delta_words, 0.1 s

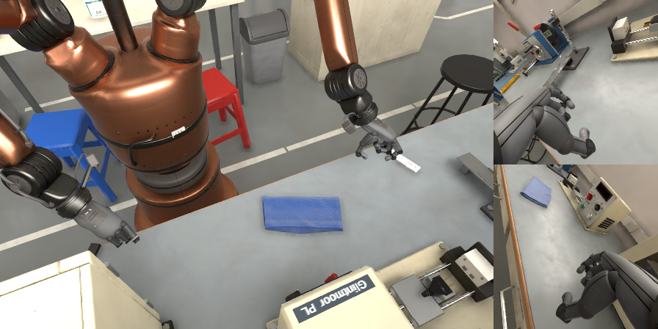R -284 591 296, 8 99 11, 82 0 -57, 25, tips 13 14 90, 14 65 91, 5 37 62, -8 34 55. L 298 591 482, -4 97 -26, -99 0 16, 25, tips 14 -14 91, 14 -66 91, 5 -36 62, -8 -34 55. Camera 670, -3 78 63, 100 4 0

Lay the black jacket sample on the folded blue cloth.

R left 20 up 2 near 10 ccw 5t500499501i499499501m500500500r500500500 L right 16 away 12 ccw 8 open 1t500501500i499501500m500500500r500500500
